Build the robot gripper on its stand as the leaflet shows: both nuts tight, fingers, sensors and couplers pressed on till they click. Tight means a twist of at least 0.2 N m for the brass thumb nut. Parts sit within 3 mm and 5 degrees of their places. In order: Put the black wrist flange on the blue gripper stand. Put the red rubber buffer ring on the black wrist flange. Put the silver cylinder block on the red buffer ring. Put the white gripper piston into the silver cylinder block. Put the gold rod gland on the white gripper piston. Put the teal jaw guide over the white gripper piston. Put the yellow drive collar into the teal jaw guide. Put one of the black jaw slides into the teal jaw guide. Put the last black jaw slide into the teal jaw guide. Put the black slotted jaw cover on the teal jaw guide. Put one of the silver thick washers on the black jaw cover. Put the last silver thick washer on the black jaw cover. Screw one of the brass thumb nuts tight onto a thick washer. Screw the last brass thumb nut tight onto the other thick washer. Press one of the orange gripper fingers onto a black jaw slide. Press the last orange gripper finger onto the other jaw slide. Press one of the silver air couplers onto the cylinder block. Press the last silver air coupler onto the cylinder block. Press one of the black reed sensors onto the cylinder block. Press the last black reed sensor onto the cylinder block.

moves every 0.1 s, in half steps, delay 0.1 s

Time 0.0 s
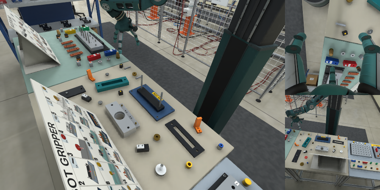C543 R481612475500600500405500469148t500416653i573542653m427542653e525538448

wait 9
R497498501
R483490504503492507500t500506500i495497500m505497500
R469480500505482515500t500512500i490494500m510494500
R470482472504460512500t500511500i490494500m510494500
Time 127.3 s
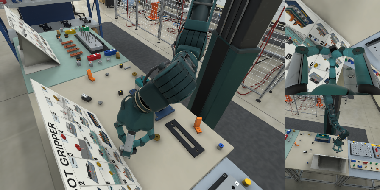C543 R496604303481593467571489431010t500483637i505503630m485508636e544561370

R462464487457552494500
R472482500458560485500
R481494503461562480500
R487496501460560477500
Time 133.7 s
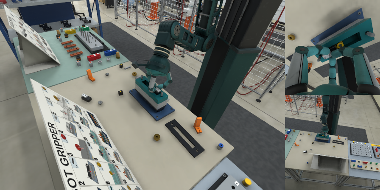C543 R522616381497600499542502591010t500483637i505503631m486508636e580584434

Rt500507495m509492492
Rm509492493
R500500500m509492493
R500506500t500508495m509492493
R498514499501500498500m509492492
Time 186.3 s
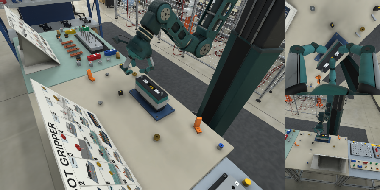C543 R495600392479596521562497578035t500474636i522513636m478513636e570581418

R423494529545446527500
R423488520548444526500
R426484513548446526500
R431480504548446526500
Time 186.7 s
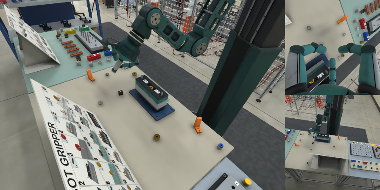C543 R476597398450578538529474592035t500474636i522513636m478513636e566579417

R435478495548444526500
R437476485549444524500
R442474479549446522500
R444476473549444522500
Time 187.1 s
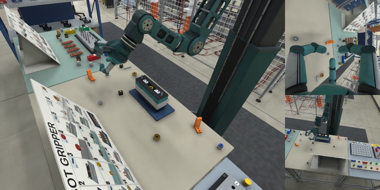C543 R461591395423553535499444583035t500474636i522513636m478513636e563578415

R447480470548444520500
R451482467548444520500
R454484464548444520500
R463490459549444518500
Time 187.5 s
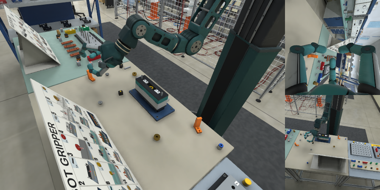C543 R449587386406530513480416551035t500474636i522513636m478513636e559576414

R469494453549444518500
R477498450550444516500
R484502448550446516500
R491508447550444516500
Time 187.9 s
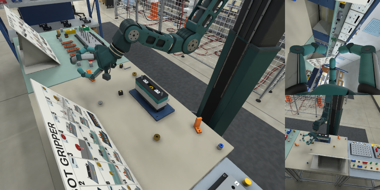C543 R442586374404519482480402507035t500474636i522513636m478513636e556574412

R497516449550444514500
R504522454550444514500
R507526457550444514500
R511532461551444512500
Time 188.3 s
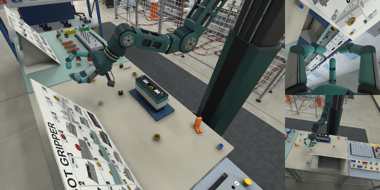C543 R442591363416522450497407464035t500474636i522513636m478513636e553572411

R518536466552444510500
R522540472552444510500
R523544479550444510500
R527548487550444510500
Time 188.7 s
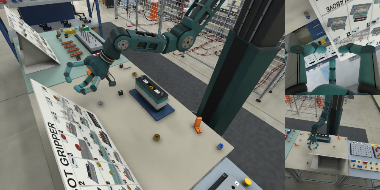C543 R446600355440540431525428436035t500474636i522513636m478513636e549570410

R528550496550444510500
R529550503551444508500
R528548511551444508500
R529550520551444508500
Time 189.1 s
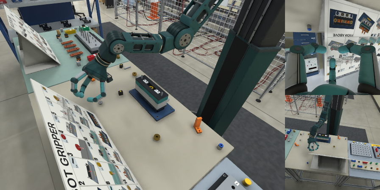C543 R452612356467564431559457432035t500474636i522513636m478513636e546568409

R527548528551444508500
R524544536552444506500
R519542542552444506500
R517538548552444506500
